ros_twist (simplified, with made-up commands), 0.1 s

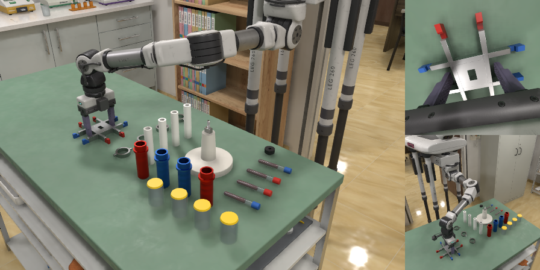R 714 -398 15, 0 0 -100, -99 13 0, 78. Base. Camera 1400 506 608, -71 -50 -50, -58 81 0

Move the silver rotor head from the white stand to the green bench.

twist: {linear: {x: 0.000, y: -0.001, z: 0.100}, angular: {x: 0.00, y: 0.00, z: 0.00}}
gripper: {position: 0.078}
cmd_vel: {linear: {x: 0.000, y: 0.000}, angular: {z: 0.00}}
